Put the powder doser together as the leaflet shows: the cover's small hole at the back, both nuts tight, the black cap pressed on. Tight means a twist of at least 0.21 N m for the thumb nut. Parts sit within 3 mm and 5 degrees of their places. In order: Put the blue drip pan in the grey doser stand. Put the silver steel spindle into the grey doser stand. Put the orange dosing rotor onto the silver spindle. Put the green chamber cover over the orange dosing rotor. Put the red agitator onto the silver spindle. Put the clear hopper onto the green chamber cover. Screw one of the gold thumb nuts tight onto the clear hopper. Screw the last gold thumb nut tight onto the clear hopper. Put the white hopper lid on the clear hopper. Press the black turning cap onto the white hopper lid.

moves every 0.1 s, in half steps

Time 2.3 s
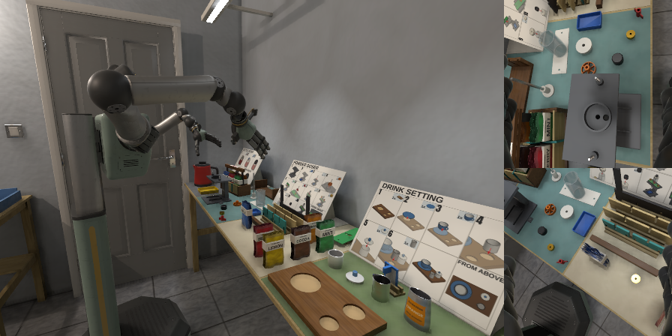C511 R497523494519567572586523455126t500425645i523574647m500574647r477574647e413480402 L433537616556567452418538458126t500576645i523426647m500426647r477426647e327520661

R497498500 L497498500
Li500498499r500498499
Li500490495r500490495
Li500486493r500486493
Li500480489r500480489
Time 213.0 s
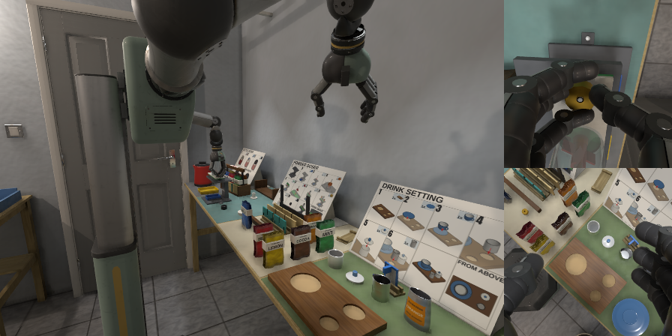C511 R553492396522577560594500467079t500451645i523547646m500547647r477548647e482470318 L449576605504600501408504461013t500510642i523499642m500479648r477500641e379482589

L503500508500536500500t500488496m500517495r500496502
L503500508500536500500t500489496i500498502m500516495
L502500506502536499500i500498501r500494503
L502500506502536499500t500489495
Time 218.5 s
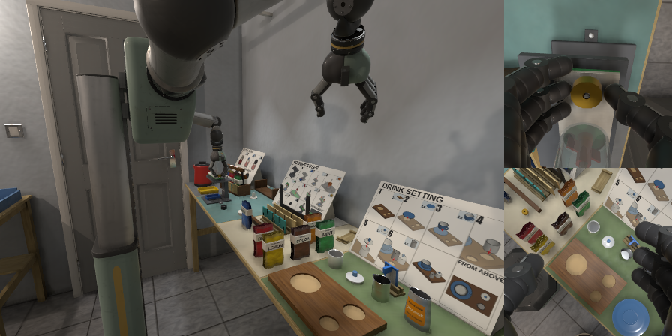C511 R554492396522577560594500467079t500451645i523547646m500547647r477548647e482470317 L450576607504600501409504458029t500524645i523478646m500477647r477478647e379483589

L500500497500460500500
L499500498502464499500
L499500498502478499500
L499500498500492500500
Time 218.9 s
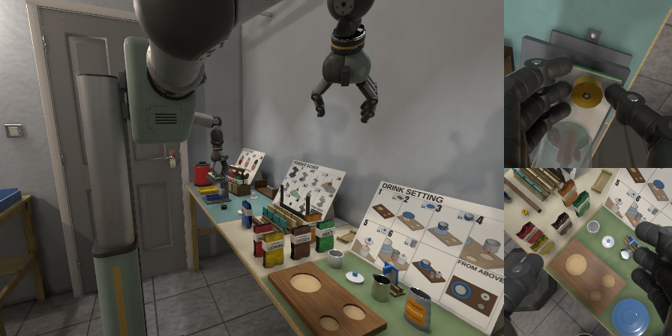C511 R554492396522577560594500467079t500451645i523547646m500547647r477548647e482470317 L450576606504600503422505438029t500524645i523478646m500478647r477478647e379483589

hold
hold
Lt500499500i500501500m500502500r500502500
L496502498t500495500i500505500m500505500r500505500
L496502498500498500500t500491500i500508500m500508500r500505500
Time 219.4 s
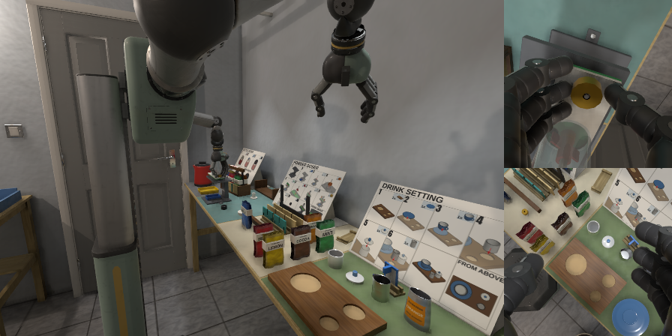C511 R554492396522577560594500467079t500451645i523547646m500547647r477548647e482470317 L450576606503600503422504437028t500524645i523478646m500478647r477479647e380484589

Lt500495500i500505500m500500499r500505500
Lt500499500i500505500m500500499r500505500
Lt500501500i500504500r500505500
Lt500494498i500502499m500505499r500502499
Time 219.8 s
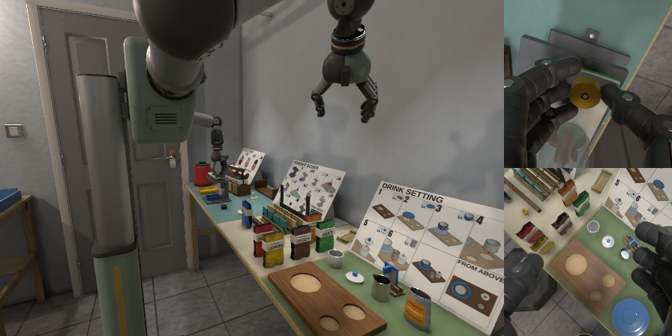C511 R554492396522577560594500467079t500451645i523547646m500547647r477548647e482470317 L450576606503600503423504437025t500520645i523486647m500477647r477485647e380484589

Lt500482493i500507497m500512497r500506497
Lt500472487i500511495m500517495r500511495
L500500500502498499500t500472485i500512495m500519494r500512495
Lt500473485
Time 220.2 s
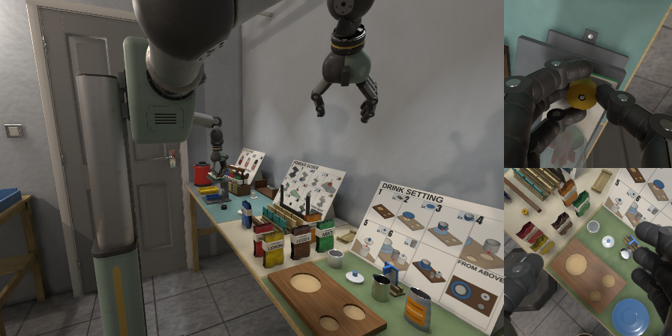C511 R553492396522577560594500467079t500451645i523547646m500547647r477548647e482470317 L449576605503600503423504436020t500514643i523496642m500477647r477494643e380484589

L502500506502502499500t500474486m500522492r500505498
L502500506499516498500t500475487r500506498
L502498509500532500500t500479489i500501500m500520494
L500498507502538499500t500480490m500519494r500501500
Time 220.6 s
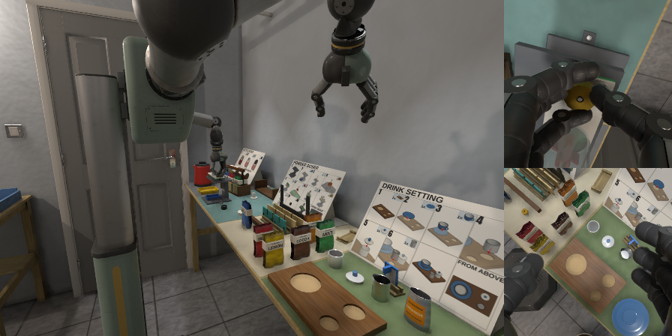C511 R554492396522577560594500467079t500451645i523547646m500547647r477548647e482470318 L449576605503600502416504445015t500510642i523500641m500478647r477499641e380484589

L502500509502538499500t500481490i500500501m500519494
L502500509502536499500t500483491i500499501r500499501
L504500509500536497500t500485492m500518494r500498501
L504500509499536498500t500486494i500498501m500517495r500497502
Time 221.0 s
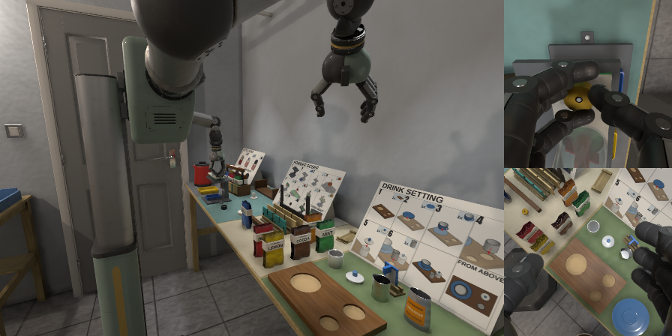C511 R553492396522577561594500467079t500451645i523547646m500547647r477548647e482470318 L448576605504600501405504470014t500509642i523500641m500478647r477501640e379482589

L503500508500536500500t500487494r500494503
L505500506500536500500t500488495i500498502m500515496
L505500506502536499500t500489495i500498501
L504500505500522497500t500489495i500498501m500513496r500496502
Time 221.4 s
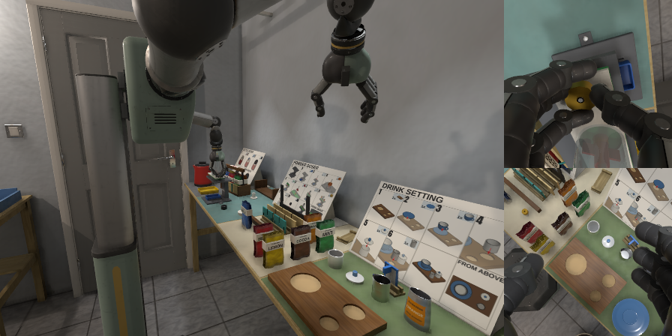C511 R554492396522577560594500467079t500451645i523547646m500547647r477548647e482470318 L448576605504600500400504496013t500510643i523497643m500479647r477499641e379482589

Lt500490496r500495503
L505500504500502500500t500490496i500498501m500512497r500497502
Lr500497502
Lt500490496r500498501
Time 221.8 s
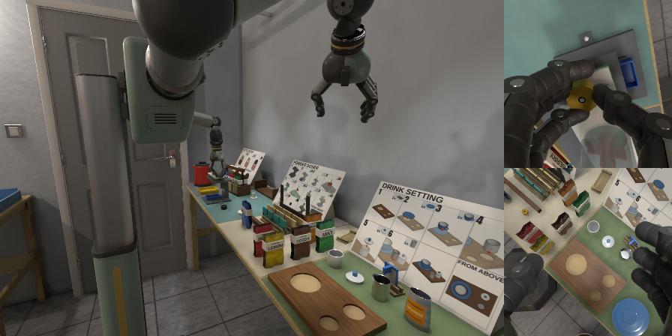C511 R553492396522577560594500467079t500451645i523547646m500547647r477548647e482470318 L449576606504600499400504499014t500512643i523496644m500480647r477496644e379482589

L502500503t500491496m500511497
Lt500493497m500508498
Lt500497499m500502499
Lt500501500i500498500m500499500r500499500
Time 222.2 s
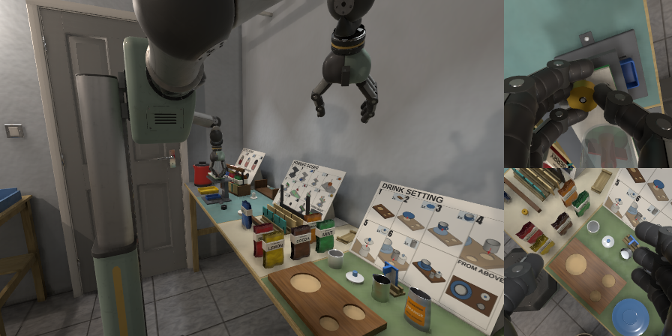C511 R554492396522577560594500467079t500451645i523547646m500547647r477548647e482470318 L449576606504600499400504500014t500513644i523495644m500480647r477494644e379482589

Lt500501500i500497500m500499500r500497500
Lt500502500i500495501m500499500r500496501
Lt500501500i500495501m500500499r500495501
Lt500503500i500493501m500498500r500494501
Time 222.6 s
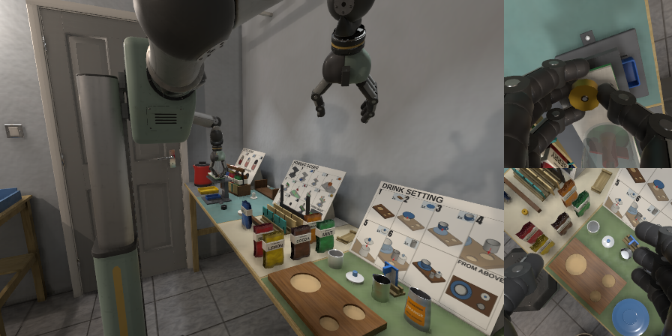C511 R554492396522577560594500467079t500451645i523547646m500547647r477548647e482470317 L449576606504600500400504500020t500516644i523491645m500478647r477491645e379483589

Lt500508500i500489501m500495499r500489501
Lt500511500i500489501m500495499r500488501
Lt500509501i500491502m500497500
Lt500507501i500495501m500499500
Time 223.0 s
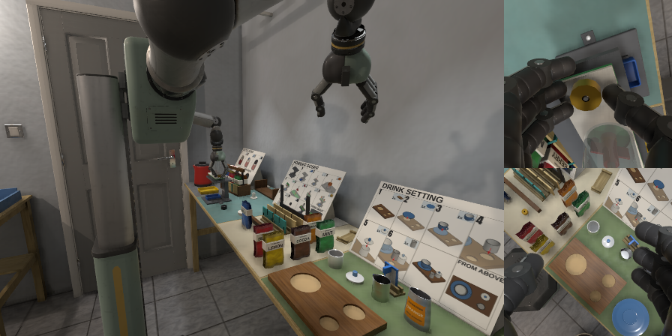C511 R554492396522577560594500467079t500451645i523547646m500547647r477548647e482470317 L449576606504600500400504500031t500522644i523481646m500474646r477480646e379483589

Lt500506501m500501500
Lt500506501m500503500r500499500
Li500499500m500503500
hold
L497500500
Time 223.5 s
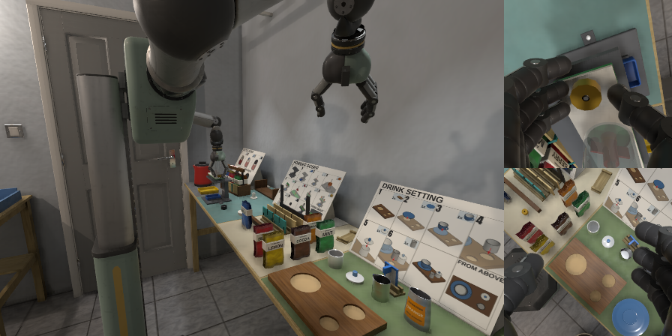C511 R554492396522577560594500467079t500451645i523547646m500547647r477548647e482470317 L449576606504600500400504500033t500527644i523477647m500476647r477477646e379482589

Lt500503501
hold
L497500500500494500500t500502501
L499502498500462500500t500501501
L503504498502428499500
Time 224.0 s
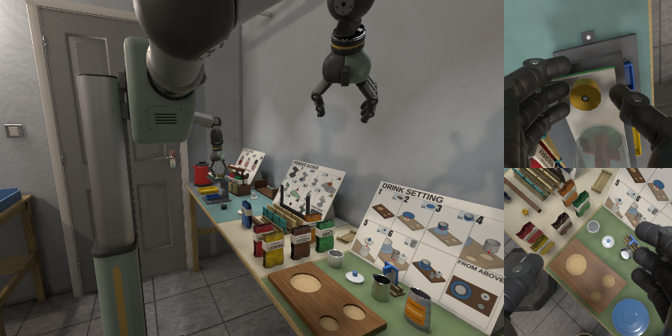C511 R554492396522577560594500467079t500451645i523547646m500547647r477548647e482470317 L449577606504600501402504480035t500528645i523477647m500476647r477477646e379483589

L505504496502414499500t500498500
L505502496500418500500t500498500
L504502495500448500500t500495499i500502500m500502500r500502500
L500502497t500491497i500504499m500504499r500504499
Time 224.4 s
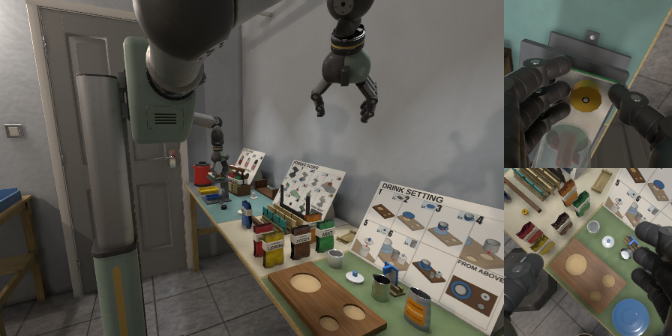C511 R554492396522577560594500467079t500451645i523547646m500547647r477548647e482470318 L450577606503600503422504437032t500527645i523478647m500477647r477478646e380485589

hold
Lt500492498i500502499r500502499
Lt500491498i500503500m500505499r500502500
L504502502499500498500t500482494i500507498m500510497r500506498
L506504501t500472488i500512496m500516495r500511496
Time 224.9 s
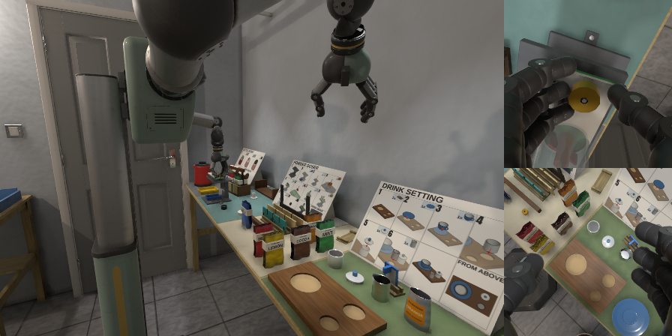C511 R553492396522577560594500467079t500451645i523547646m500547647r477548647e482470318 L450577606503600502422504437033t500527645i523482646m500476646r477482645e380485589

L506504501500498497500t500469487i500512496m500517495r500512496
Lm500518495
Lt500471487
Li500501500r500506498
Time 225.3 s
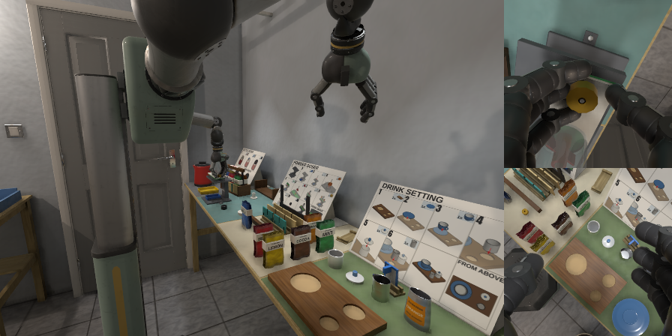C511 R553492396522577560594500467079t500451645i523547646m500547647r477548647e482470318 L450577605503600502423504437030t500524644i523493642m500477646r477488643e380485589

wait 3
L508504504500498497500
hold
L510502503500500497500
L508504504500514497500
L507504502500530497500
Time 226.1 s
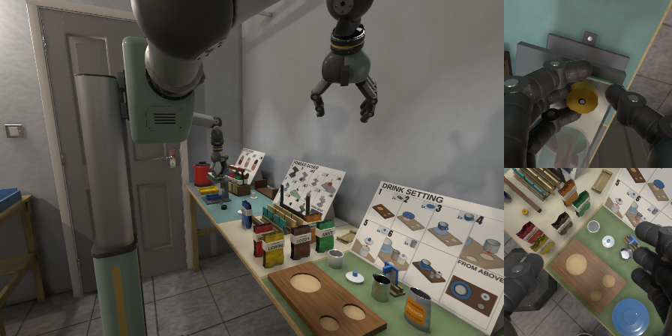C511 R553492396522577560594500467079t500451645i523547646m500547647r477548647e482470318 L450577605503600502419504442029t500524644i523494642m500477646r477489643e380485589

L507502502500538497500
L507502502500538497500
L506502501500538497500
L507502500500540497500
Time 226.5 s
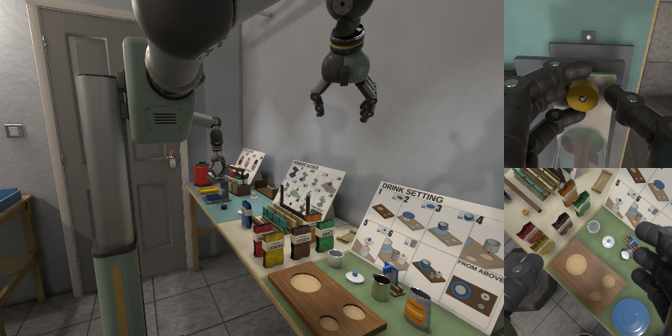C511 R553492396522577560594500467079t500451645i523547646m500547647r477548647e482470318 L449577606504600501406504465030t500523644i523494642m500476646r477492642e380484589

L508504497500540497500t500471487i500502499m500520495r500503499
L508504494502542499500
L508504494500542497500
L510504493500542497500i500501500m500522494r500502499
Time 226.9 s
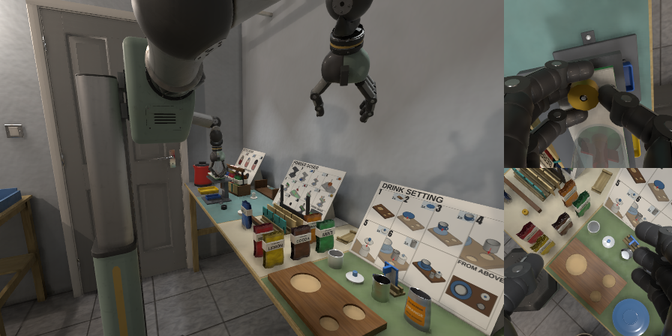C511 R553492396522577560594500467079t500451645i523547646m500547647r477548647e482470318 L449576606505600500401505487022t500517642i523495641m500477646r477494642e379483589

L505504494500528500500t500476488i500502500m500521494r500503499
L506502495t500479490r500503499
Li500503500
Lt500478489m500519494
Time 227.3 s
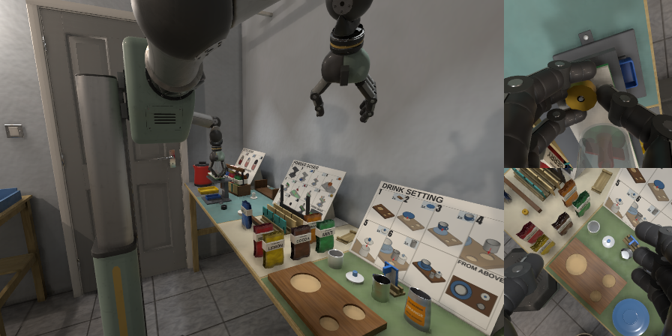C511 R553492396522577560594500467079t500451645i523547646m500547647r477548647e482470318 L449577606504600500400504498017t500515642i523498641m500480646r477494642e379483589

Lt500482492i500501500m500516496r500504499
Lt500494498i500499500m500505499r500501500
Lt500501500i500498500m500499500r500499500
Li500498500r500498500
